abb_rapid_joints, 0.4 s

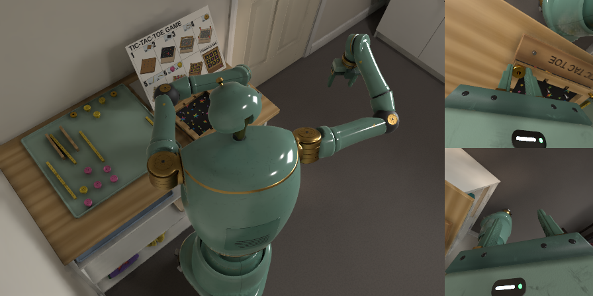R joints 81 88 -39 103 -153 158 -43, 405 -510 203, 0 0 -100, -17 -99 0, 75. L joints 103 -5 -87 84 125 -113 -14, 461 -101 63, 0 0 -100, -64 77 0, 25. Torso joints 194. Base. Camera -499 257 1386, 50 -17 -85, -23 -97 5
T_ROB_R: MoveAbsJ [81.5,88.2,-38.9,103.3,-152.7,157.8,-42.6], vmax, fine, tool0;
T_ROB_R: g_MoveTo 75.3;
T_ROB_L: MoveAbsJ [103.0,-4.8,-87.3,83.5,124.6,-113.2,-14.5], vmax, fine, tool0;
T_ROB_L: g_MoveTo 25.4;
Set_torso [194.3];
Set_base [0.0,0.0,0.0];

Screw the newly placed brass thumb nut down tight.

T_ROB_R: MoveAbsJ [81.5,88.2,-39.0,103.4,-152.7,157.8,-42.6], vmax, fine, tool0;
T_ROB_L: MoveAbsJ [98.0,-5.3,-81.7,83.5,123.2,-121.4,-48.0], vmax, fine, tool0;
T_ROB_L: g_MoveTo 21.6;
Set_base [0.0,0.2,0.0];
